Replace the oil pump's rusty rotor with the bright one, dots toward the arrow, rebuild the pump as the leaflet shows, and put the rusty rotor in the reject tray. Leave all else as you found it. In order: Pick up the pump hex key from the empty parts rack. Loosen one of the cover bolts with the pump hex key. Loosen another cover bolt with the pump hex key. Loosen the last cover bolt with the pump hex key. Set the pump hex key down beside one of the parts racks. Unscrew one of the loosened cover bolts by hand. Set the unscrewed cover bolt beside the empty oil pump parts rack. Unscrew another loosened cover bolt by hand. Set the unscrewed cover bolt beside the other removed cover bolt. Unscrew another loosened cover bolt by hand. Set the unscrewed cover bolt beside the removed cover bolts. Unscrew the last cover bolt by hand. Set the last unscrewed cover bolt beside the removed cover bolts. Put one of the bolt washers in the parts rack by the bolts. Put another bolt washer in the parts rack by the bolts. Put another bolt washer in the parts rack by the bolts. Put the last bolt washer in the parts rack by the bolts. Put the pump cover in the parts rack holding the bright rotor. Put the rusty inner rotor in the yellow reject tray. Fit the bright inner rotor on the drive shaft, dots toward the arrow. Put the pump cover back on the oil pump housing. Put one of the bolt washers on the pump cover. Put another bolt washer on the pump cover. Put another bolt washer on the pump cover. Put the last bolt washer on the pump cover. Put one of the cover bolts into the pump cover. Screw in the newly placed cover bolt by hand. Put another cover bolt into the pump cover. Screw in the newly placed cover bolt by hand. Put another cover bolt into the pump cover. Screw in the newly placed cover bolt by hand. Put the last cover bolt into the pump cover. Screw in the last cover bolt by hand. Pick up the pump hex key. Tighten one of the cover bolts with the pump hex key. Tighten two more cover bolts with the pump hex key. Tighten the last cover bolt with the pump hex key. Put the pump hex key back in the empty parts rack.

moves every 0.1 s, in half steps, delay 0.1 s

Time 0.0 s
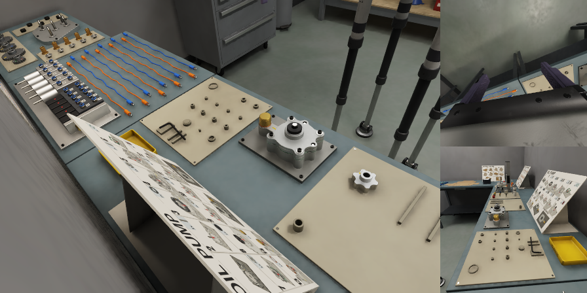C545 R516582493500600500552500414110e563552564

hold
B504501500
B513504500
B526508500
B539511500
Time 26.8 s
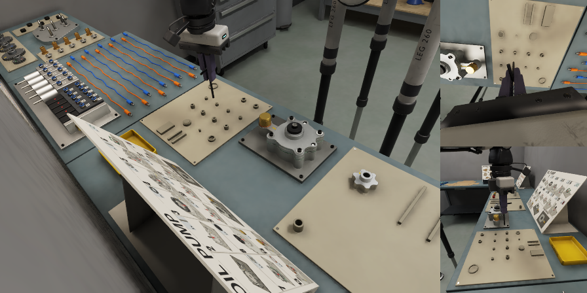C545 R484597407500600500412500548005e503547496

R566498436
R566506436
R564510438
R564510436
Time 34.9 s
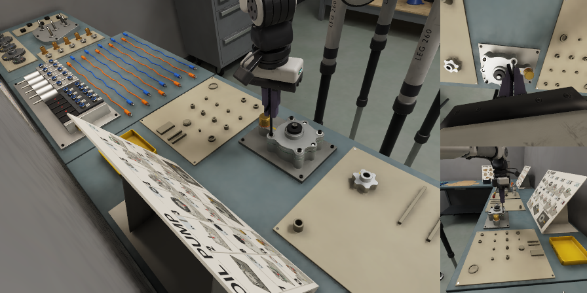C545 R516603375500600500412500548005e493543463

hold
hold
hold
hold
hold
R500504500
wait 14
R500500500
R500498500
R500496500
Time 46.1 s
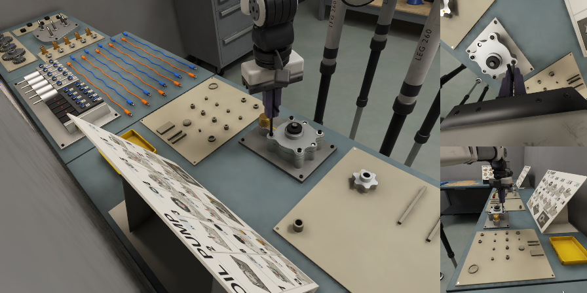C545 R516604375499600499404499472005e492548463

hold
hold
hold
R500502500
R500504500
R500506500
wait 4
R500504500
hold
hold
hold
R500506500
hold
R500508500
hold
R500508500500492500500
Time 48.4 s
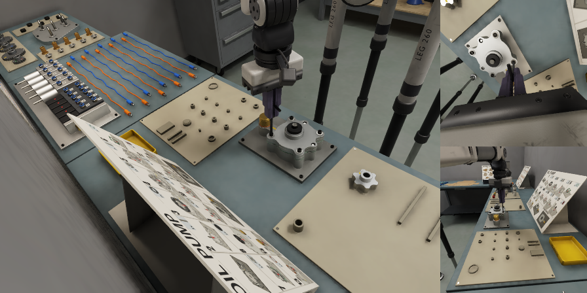C545 R516604375499600498410498457005e492549463

R500508498502464500500
R500508498502464500500
R500508500500464500500
R500508502498464500500
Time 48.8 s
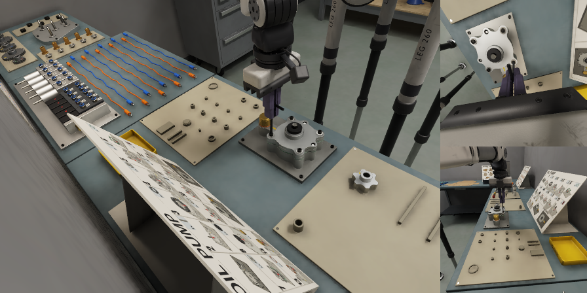C545 R516604375499600499424499435005e492550463

R500508500500464500500
R500508498502464500500
R500508500500464500500
R500508500500464500500
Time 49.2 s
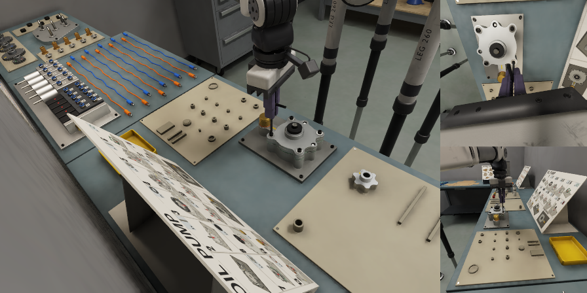C545 R516604375500600499444499417005e491552463

R500508500500464500500
R500510500500462500500
R500508500500462500500
R500508500500464500500
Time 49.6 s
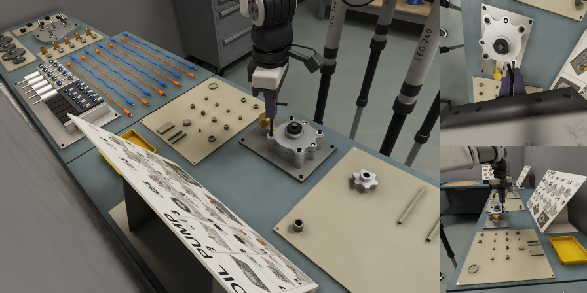C545 R516604375500600498468498405005e491553463

R500508500500464500500
R500508500500464500500
R500508500500464500500
R500508498502464500500
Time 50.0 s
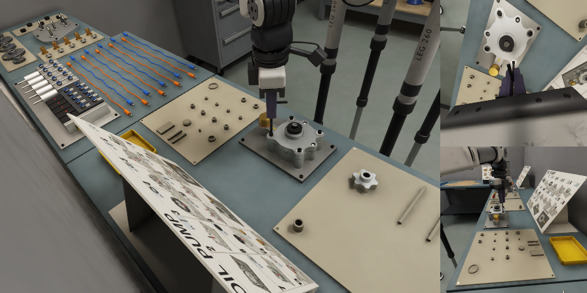C545 R516604375500600498494498400005e491555463

R500508500502464500500
R500508500500464500500
R500508500500464500500
R502508500500464502500
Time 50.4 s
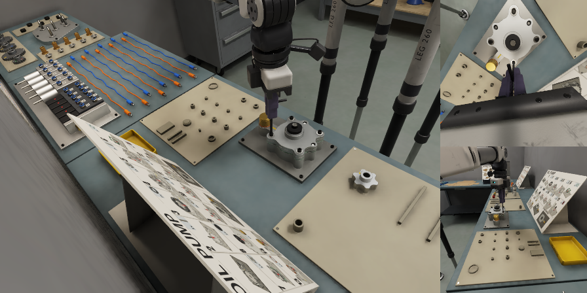C545 R516604375500600499520499402005e491556462

R502508500500464502500
R500508500500464500500
R500508500500464498500
R500510500500466500500
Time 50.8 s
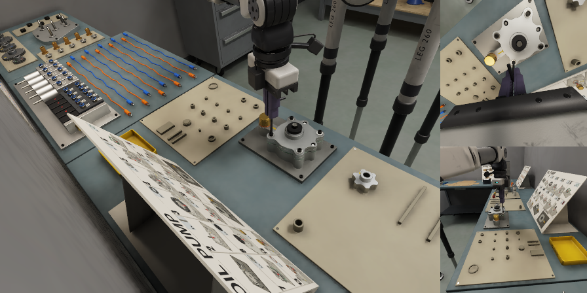C545 R516604375500600499545499411005e491557462

R500508500502466500500
R500508500502464500500
R500508500500464500500
R500510500500464500500
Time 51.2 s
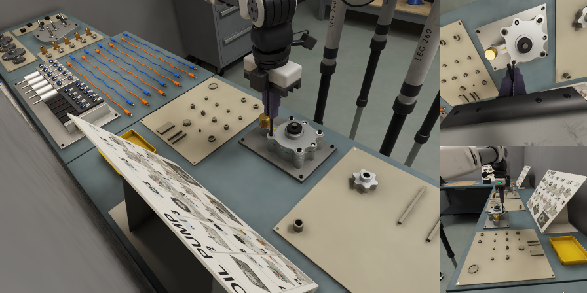C545 R516604375500600499567499426005e491558462

R500508500500464500500
R500508498502464500500
R500508498502464500500
R500508500500464500500
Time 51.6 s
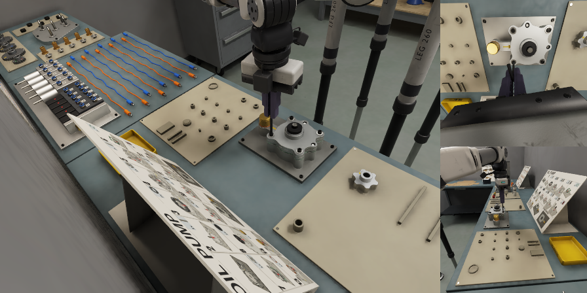C545 R516604375500600500584500446005e490559461

R500508502498464500500
R502508500500464500500
R502508498502464500500
R502504498502474500500
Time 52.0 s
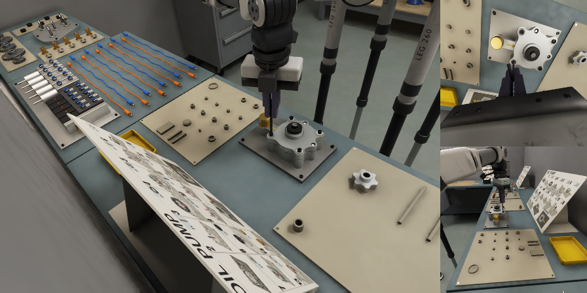C545 R516604375499600499595500470005e490560461

R500498500500492500500
R500498500498504498500
R500498500498510498500
R500496500500508500500
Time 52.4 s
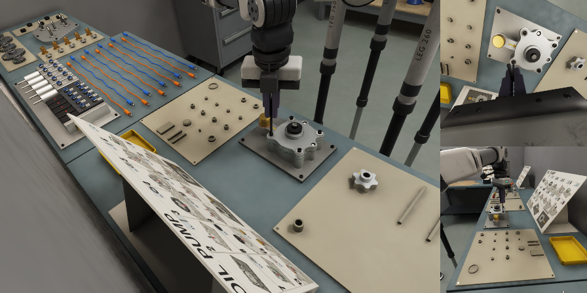C545 R516604375500600499597500474005e490560461

R500496500
R500496500
R500494500
R500494500
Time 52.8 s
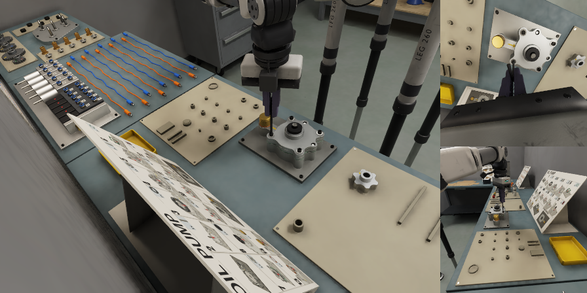C545 R516603375500600499596500472005e490559461

hold
hold
hold
R500500500
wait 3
R500500500500520500500
R500500500500556500500
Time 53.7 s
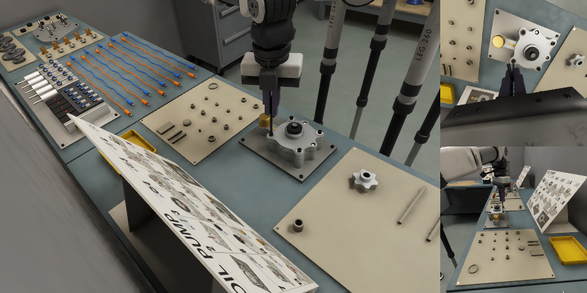C545 R516602375500600499596500472005e490559461

R500500500500582500500
R500500500500590498500
R500500500500590498500
R500498500500590500500
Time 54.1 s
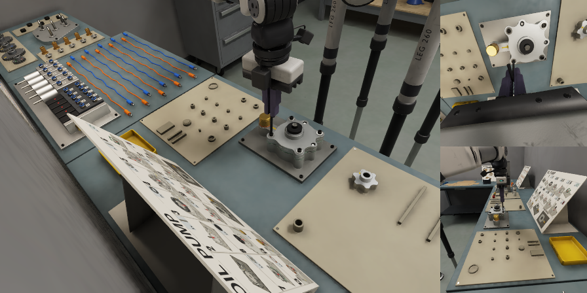C545 R516602375500600500568500427005e491556461

R500498500500590500500
R500500500500590500500
R500500500500590500500
R502500500500590500500
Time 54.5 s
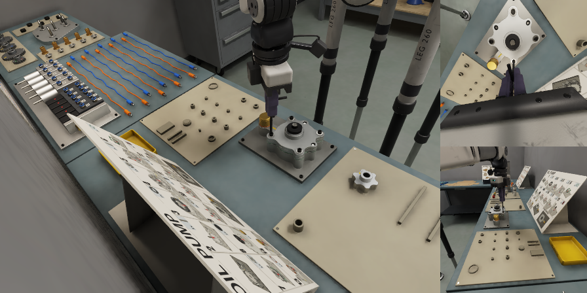C545 R516602375500600500507500400005e491551462

R500500500500590500500
R500500500498590500500
R500500500498590500500
R500500500500590498500e504486502
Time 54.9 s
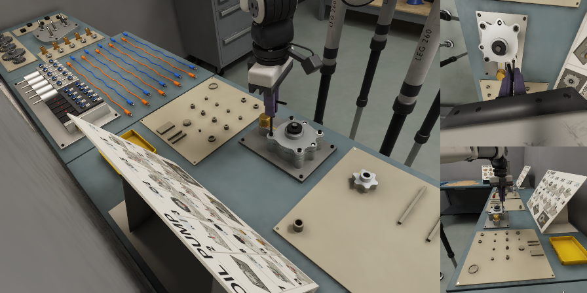C545 R516602375500600500443500418005e492546463

R500500500500590498500
R500500500500590500500
R500500502500590500500
R500500500500590500500
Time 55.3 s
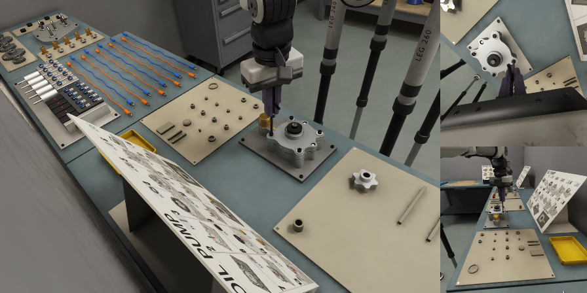C545 R516602375500600500404500473005e493542463

R500500500500590500500
R500500500500590500500
R500500500500590500500
R500500500500590500500e498506500
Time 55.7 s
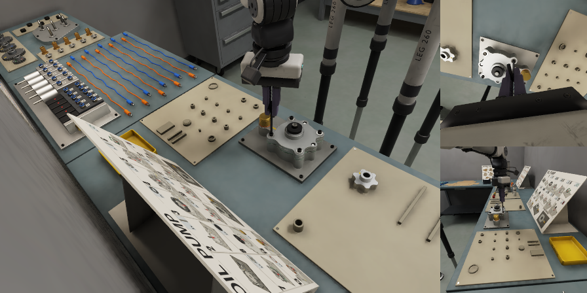C545 R516602375500600500408500539005e495536463

R500500500500590500500e494516500
R500500500500590500500
R500498500500590500500e500498500
R500500500500590500500e496510500
